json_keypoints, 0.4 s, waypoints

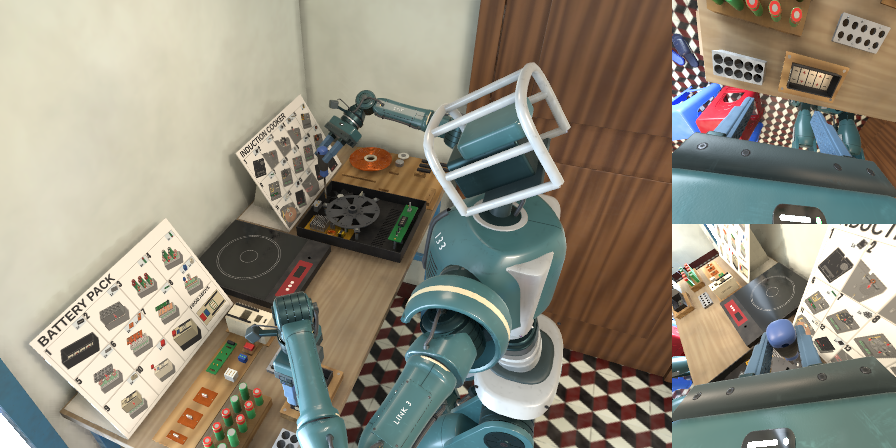R 590 -372 1032, 41 71 -57, 87 -50 -1, 32. L 312 312 970, 0 -1 -100, 1 -100 1, 80. Base. Camera -23 805 1856, 34 -69 -64, -91 -41 -4
{"right": {"points": [540.7, -457.8, 1100.3, 567.1, -359.1, 1032.2, 612.3, -385.3, 1031.8]}, "left": {"points": [312.2, 313.1, 1090.1, 312.6, 262.3, 970.4, 311.8, 362.3, 969.8]}, "base": [0.0, 0.0, 0.000]}

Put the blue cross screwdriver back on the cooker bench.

{"right": {"points": [538.6, -456.5, 1092.2, 580.4, -366.1, 1024.6, 597.6, -376.5, 1024.3]}, "left": {"points": [312.1, 313.1, 1090.0, 312.5, 262.4, 970.3, 311.8, 362.4, 969.7]}}
